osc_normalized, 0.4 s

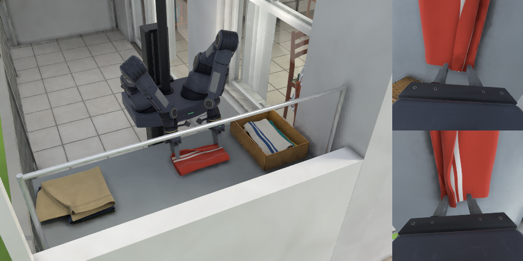R 383 -119 840, 33 0 -94, 94 1 33, 44. L 388 114 841, 33 0 -95, -95 0 -33, 44. Base. Camera 1801 -671 2143, -72 34 -60, 43 90 0

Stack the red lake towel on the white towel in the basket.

[0.000, 0.000, 0.018, 0.000, 0.000, 0.000, -0.01, -0.004, 0.003, 0.013, 0.000, 0.000, 0.007, -0.02, 0.000, 0.000, 0.000]
